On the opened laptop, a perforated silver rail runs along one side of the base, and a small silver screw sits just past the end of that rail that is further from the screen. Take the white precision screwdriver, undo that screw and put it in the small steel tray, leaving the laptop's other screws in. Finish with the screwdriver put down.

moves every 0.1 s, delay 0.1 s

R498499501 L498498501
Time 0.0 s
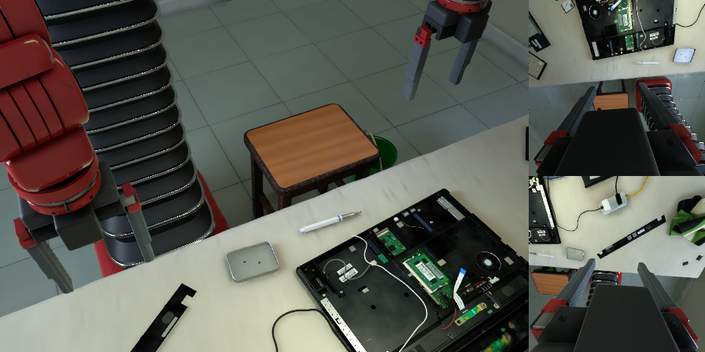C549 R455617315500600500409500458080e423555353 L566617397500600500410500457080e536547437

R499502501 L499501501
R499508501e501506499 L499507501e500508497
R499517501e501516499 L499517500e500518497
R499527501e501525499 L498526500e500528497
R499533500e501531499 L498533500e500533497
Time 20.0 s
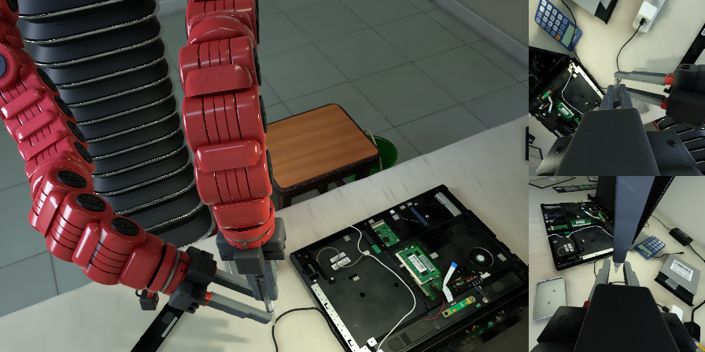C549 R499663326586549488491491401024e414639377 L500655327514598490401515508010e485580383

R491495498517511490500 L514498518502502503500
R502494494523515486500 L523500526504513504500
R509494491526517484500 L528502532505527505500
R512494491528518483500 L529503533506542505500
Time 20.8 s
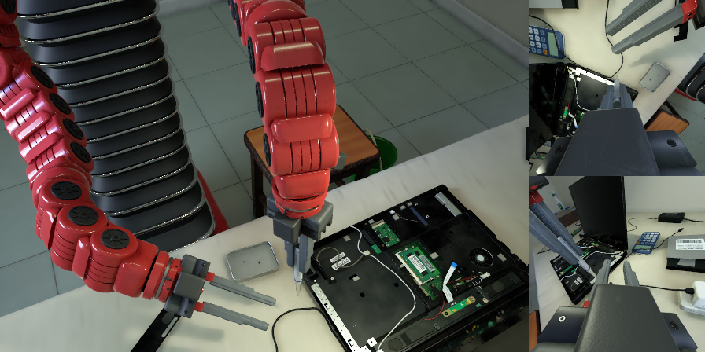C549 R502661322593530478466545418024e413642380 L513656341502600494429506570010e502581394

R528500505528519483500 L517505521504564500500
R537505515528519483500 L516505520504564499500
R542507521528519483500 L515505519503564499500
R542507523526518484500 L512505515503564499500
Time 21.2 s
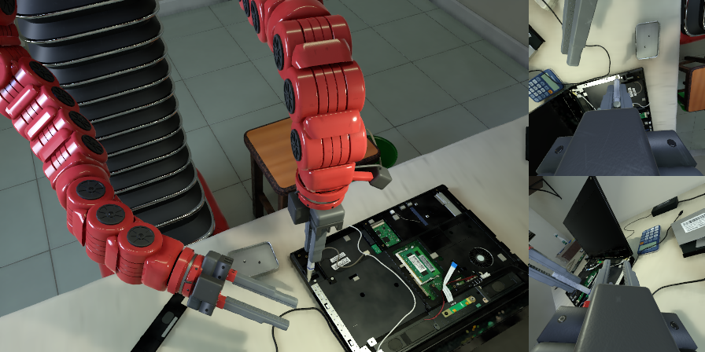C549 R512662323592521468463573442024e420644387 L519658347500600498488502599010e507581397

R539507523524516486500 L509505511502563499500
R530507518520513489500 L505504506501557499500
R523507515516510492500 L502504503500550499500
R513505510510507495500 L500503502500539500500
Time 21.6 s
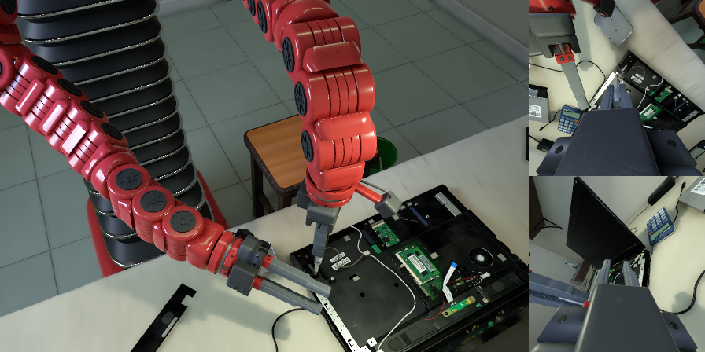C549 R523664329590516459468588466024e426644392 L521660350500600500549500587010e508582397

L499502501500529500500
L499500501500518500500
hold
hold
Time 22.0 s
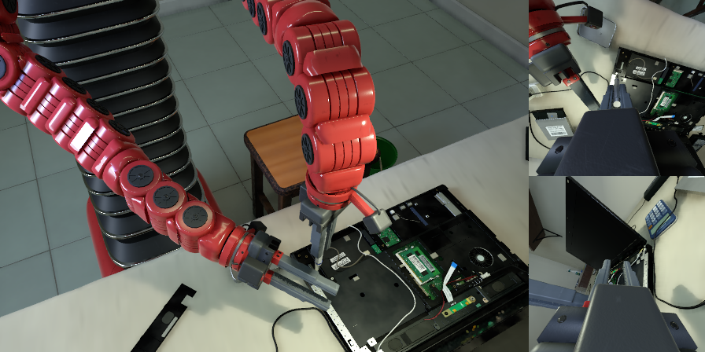C549 R525665330588516456469591471024e428644394 L521661350500600500569500572010e508582397

hold
R499498501
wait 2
L499502501
L499506501
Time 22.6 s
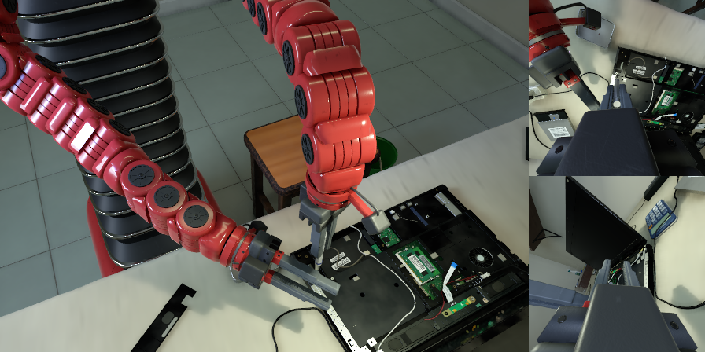C549 R525665330588516456469591471024e428644394 L521661350500600500570500571010e508582397

L499508500
L498508500
L498505500
hold
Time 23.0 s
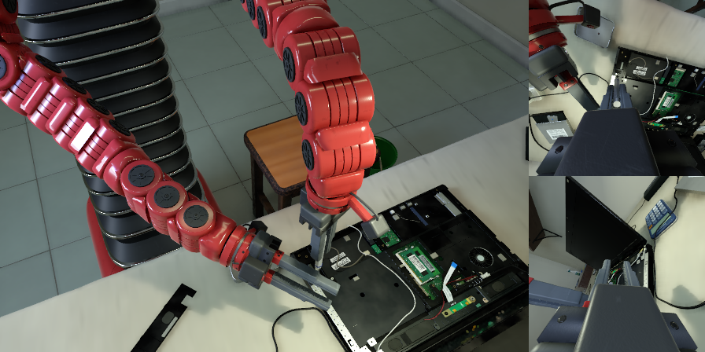C549 R525665330588516456469591471024e428644394 L521664350500600500570500571010e508584397

hold
hold
L499499501500497500500
L499500501500481500500
L499502502500462500500
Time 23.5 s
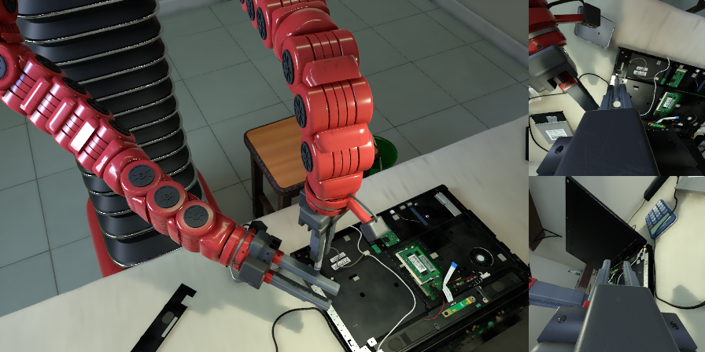C549 R525665330588516456469591471024e428644394 L521664350500600500567500574010e508584396

L498503502500446500500
L498503502500442500500
L498503502500455500500
L499503502500473500500
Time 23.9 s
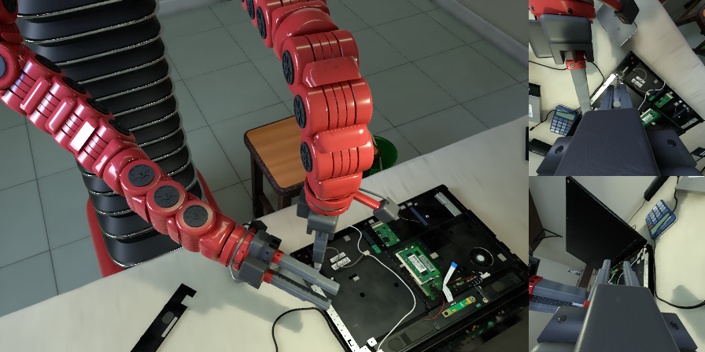C549 R525665331588516456469591471024e428644394 L521665350500600500518500598010e508584397

hold
hold
hold
hold
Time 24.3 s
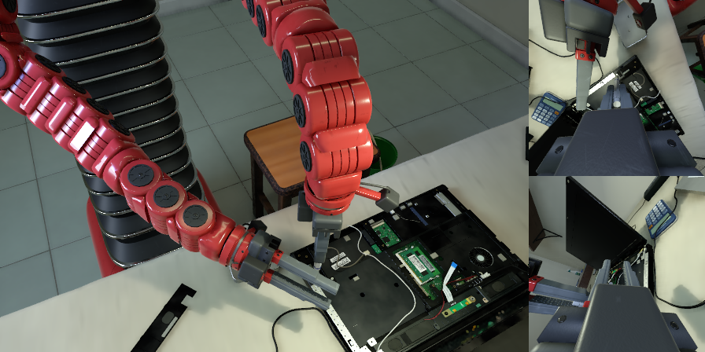C549 R525665331588516456469591471024e428644394 L521665350500600499508501600010e508583397

L499503501501497500500
L499503502501481500500
L499503502501463500500
L499503502501448500500
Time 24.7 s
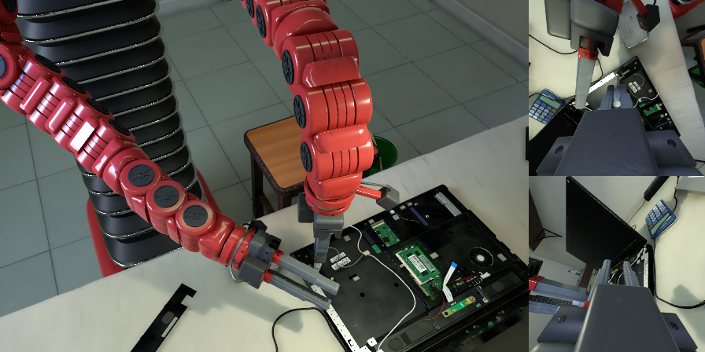C549 R525665330588516456469591471024e428644394 L521665350500600500493500600010e508583396

L499502502501441500500
L499503502501437500500
L499503502501439500500
L498503502501455500500
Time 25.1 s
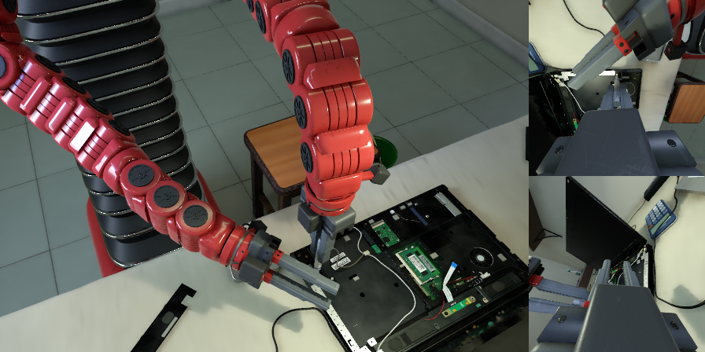C549 R525665331588516456469591471024e428644394 L521665350500600500435500576010e507579395

L499503502501473501500
hold
hold
hold
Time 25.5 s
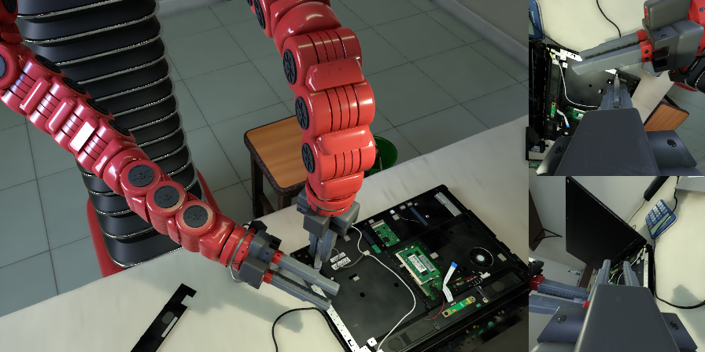C549 R525665330588516456469591471024e428644394 L521665350499600500419500558010e507577394

hold
L498503502501497500500
L498503502501479500500
L498503503501458500500
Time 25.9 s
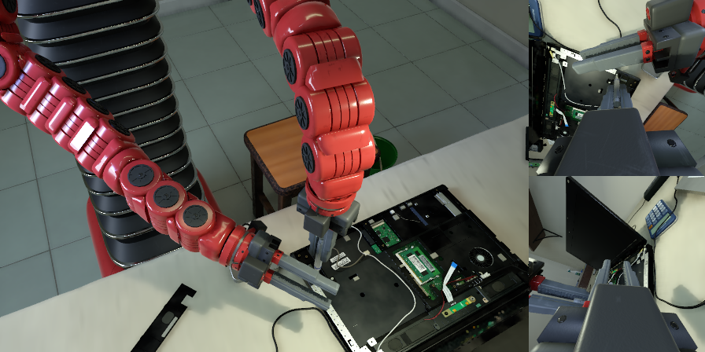C549 R525665330588516456469591471024e428644394 L521665350500600500416500554010e507577394

L498503503501440500500
L498503503501431500500
L498503502502427501500
L498504502502426500500
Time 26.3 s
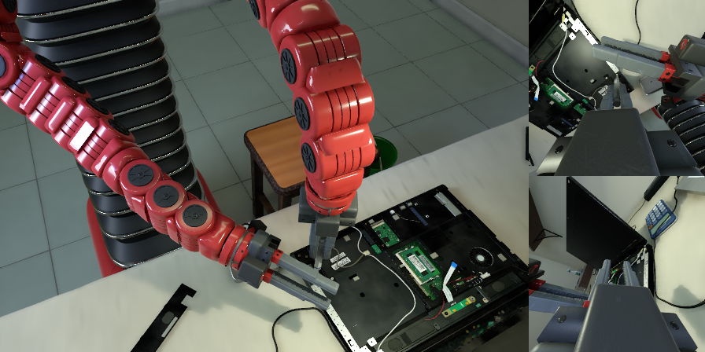C549 R525665330588516456469591471024e428644394 L521665350500600499400500491010e505571390

L498504502502426501500
L498503502502426500500
L498503502502426500500
L498503503501429500500
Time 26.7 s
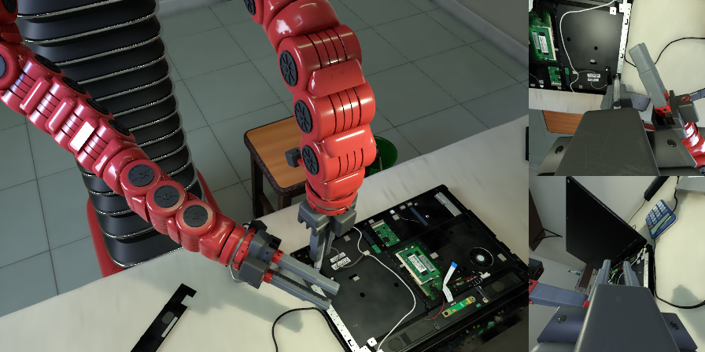C549 R525665331588516456469591471024e428644394 L521665350499600500436499423010e503568388

L498503503501447500500
hold
hold
hold
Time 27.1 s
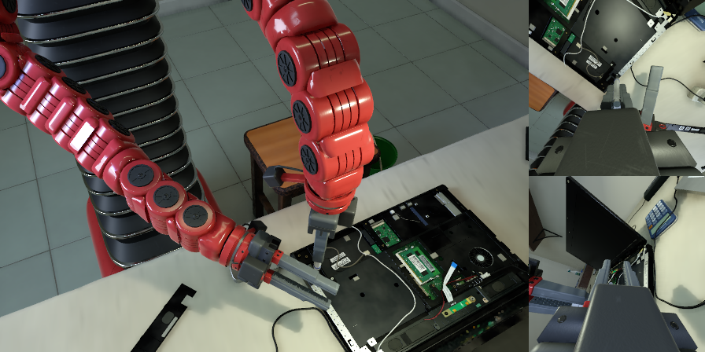C549 R525665330588516456469591471024e428644394 L521665350500600499476499403010e503567387

hold
hold
L499503502501497501500
L499503502501481501500
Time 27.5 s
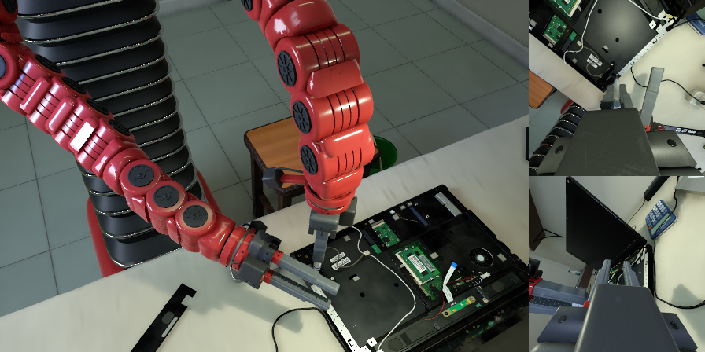C549 R525665330588516456469591471024e428644394 L521665350500600499478499402010e503567387

L499503502501462501500
L498504502501446501500
L498504502501439501500
L498503502501436500500
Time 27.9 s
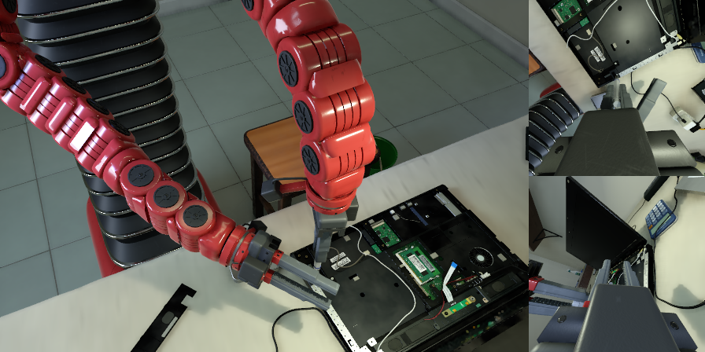C549 R525665330588516456469591471024e428644394 L521665350499600499524499403010e503567387

L498504502501435501500
L499504502501434501500
L499504502501434501500
L499503502501434500500
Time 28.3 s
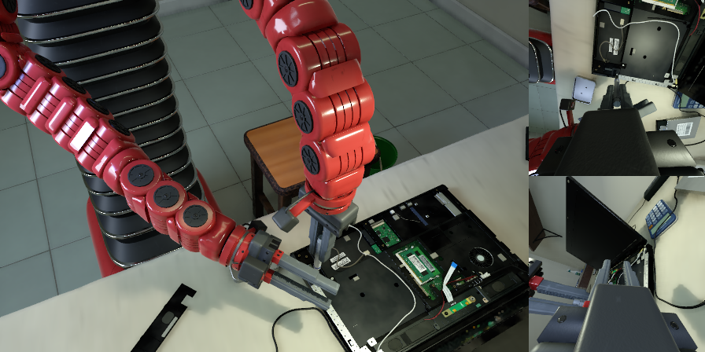C549 R525665331588516456469591471024e428644394 L521665350499600499585500448010e502567387

L499503502501434500500
L499504502501434500500
L499504502501437500500
L499504502501453500500
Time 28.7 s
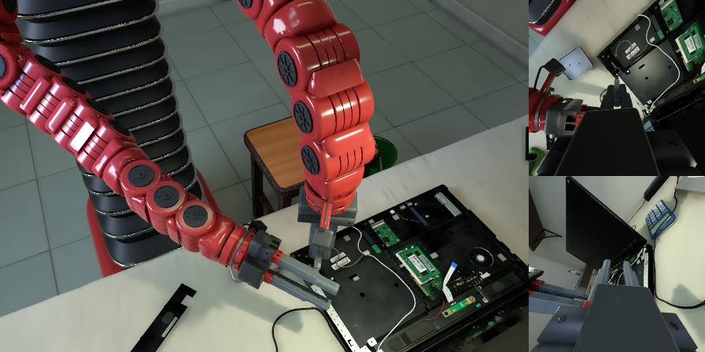C549 R525665330588516456469591471024e428644394 L521665350499600499600501506010e502567386

hold
hold
hold
hold
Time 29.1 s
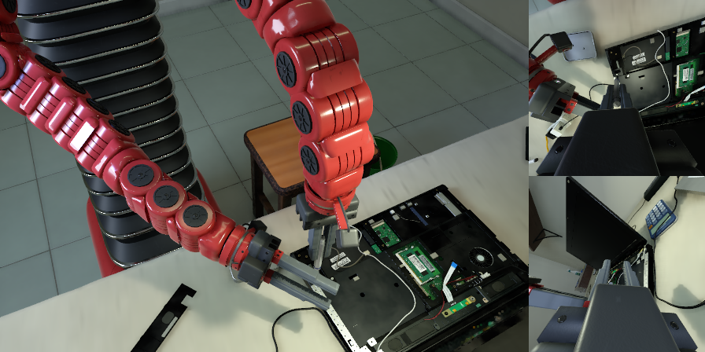C549 R525665330588516456469591471024e428644394 L521665350500600499596501529010e502567386

hold
L499500501e488512499
L499496502500504500500e484513501
L499496502500523500500e480518501
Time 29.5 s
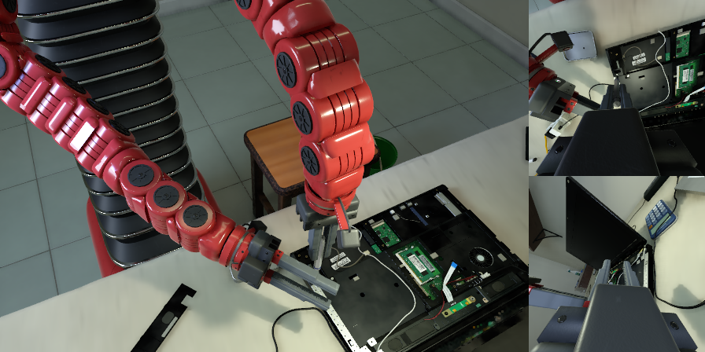C549 R525665330588516456469591471024e428644394 L520665349499600499596502529010e500568386

L500496506500545499500e478520503
L500498507501563498500e478528499
L500498504500572498500e477535498
L501499502500573499500e481537498
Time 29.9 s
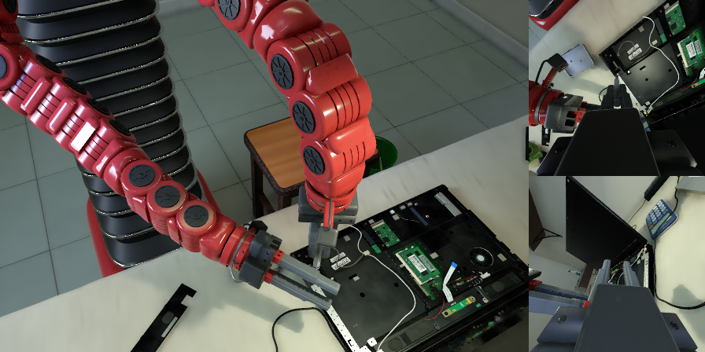C549 R525665330588516456469591471024e428644394 L521664350498600499594501467010e494574387

L500499502500571499500e484535499
L500498501500571499500
L498498501500573499500
L499499502500573500500
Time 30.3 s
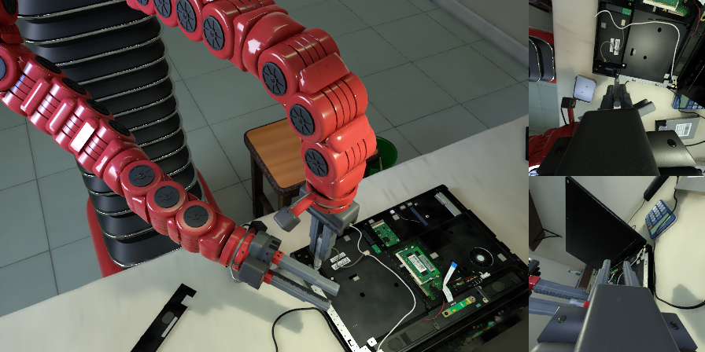C549 R525665330588516456469591471024e428644394 L521664350499600500554500416010e490581387

Re500500499 L499499502500572500500e503499498
L500499502500571500500e503502498
L499498501499572500500
L499499501499573500500e502503499
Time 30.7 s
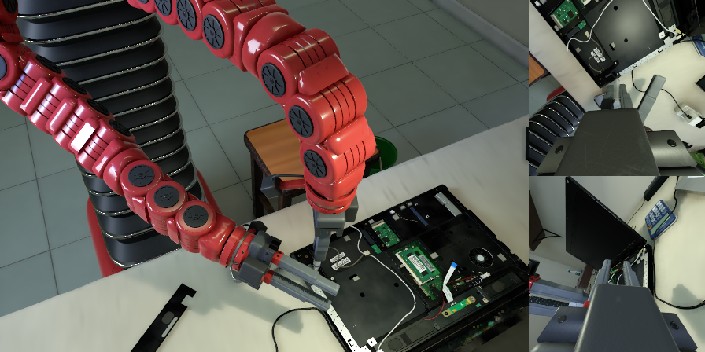C549 R525665330588516456469591471024e428644394 L521664350499600501481500402010e491580387

L499499501500571500500e499506498
L499498501500569500500
L499498501500567500500
L499499502500567500500e499502499
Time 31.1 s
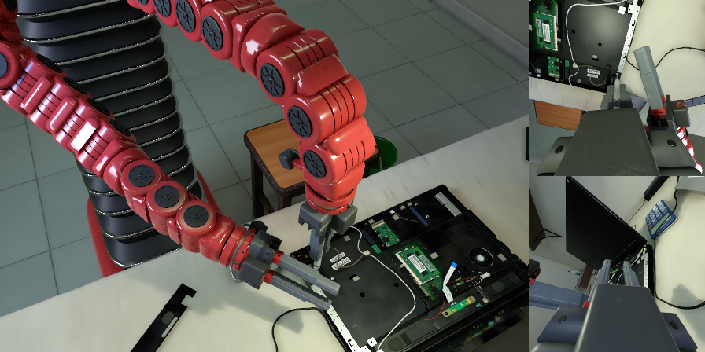C549 R525665330588516456469591471024e428644394 L521664350499600501420500441010e490580386

L499499501499569500500e499507500
L500498501499572500500
L499498501500572500500e499502499
Re500500498 L499499501500570500500e499507499
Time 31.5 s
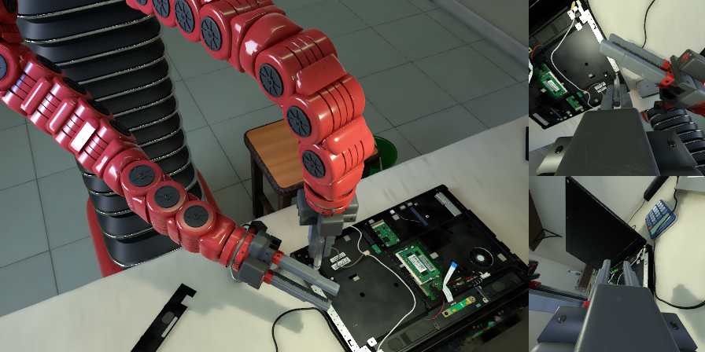C549 R525665330588516456469591471024e428644394 L521664350500600500401500511010e490581387

L500499501500568500500
L499498501500570500500
L500499502500572500500e502495499
L499498501499572500500e500502500
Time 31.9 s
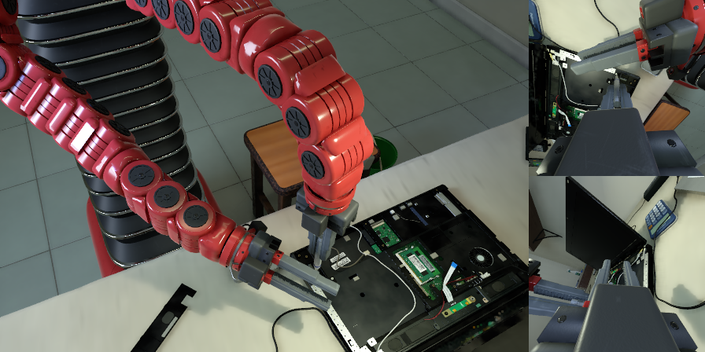C549 R525665330588516456469591471024e428644394 L521664350500600501434500575010e490580387

L499498501499571500500
L499498500499572500500e501502500
L499499501499574500500e502500500
L499500501500576500500
